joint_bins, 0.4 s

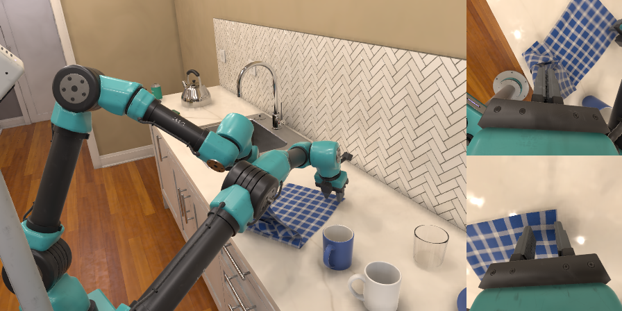R joints -15 68 45 -25 53 13, 891 -71 940, 35 7 -94, 20 -98 0, 35. L joints -37 30 109 -54 59 108, 585 24 1112, 38 30 -87, 62 -78 0, 2. Camera -71 -760 1639, 56 71 -42, 76 -65 -9

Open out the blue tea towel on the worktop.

127 137 108 132 138 121 115 139 127 108 185 131 82 0
